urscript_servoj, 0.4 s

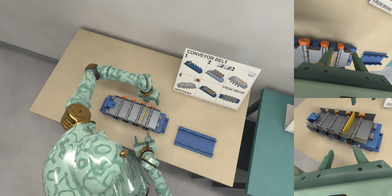R joints 34 24 -70 133 50 -78 -146, 286 80 87, 21 74 -64, 96 -28 0, 60. L joints 56 54 -51 119 108 -108 -51, 436 218 120, 12 -23 -96, 63 -74 26, 60. Torso joints 350. Base. Camera 195 -130 1219, 19 32 -93, 86 -52 0
servoj([0.5885, 0.4141, -1.2227, 2.3179, 0.8662, -1.3589, -2.5480]) # right
rq_move(116) # right
servoj([0.9722, 0.9427, -0.8978, 2.0742, 1.8846, -1.8779, -0.8876]) # left
rq_move(115) # left
set_torso([0.350])
set_base([0.000, 0.000, 0.0000])

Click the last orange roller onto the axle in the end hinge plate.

servoj([0.6005, 0.4137, -1.2052, 2.3982, 0.9158, -1.4596, -2.4767]) # right
servoj([1.0779, 0.9564, -0.9122, 2.1054, 2.0101, -1.9494, -0.8037]) # left
set_base([0.000, 0.000, 0.0002])
